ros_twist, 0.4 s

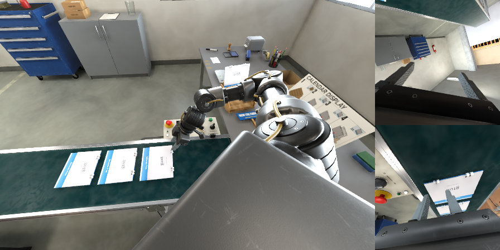R 441 -304 73, 30 36 -88, -77 64 0, 40. L 586 222 384, 96 15 -22, -2 85 52, 110. Base. Head -46 49. Camera 105 -56 688, 46 -47 -75, -72 -70 0

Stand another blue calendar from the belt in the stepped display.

right_twist: {linear: {x: 0.002, y: 0.006, z: -0.067}, angular: {x: 0.00, y: 0.00, z: 0.00}}
right_gripper: {position: 0.040}
left_twist: {linear: {x: 0.000, y: 0.000, z: 0.000}, angular: {x: 0.00, y: 0.00, z: 0.00}}
left_gripper: {position: 0.110}
cmd_vel: {linear: {x: 0.000, y: 0.000}, angular: {z: 0.000}}
head: {pan: 0.00, tilt: 0.00}
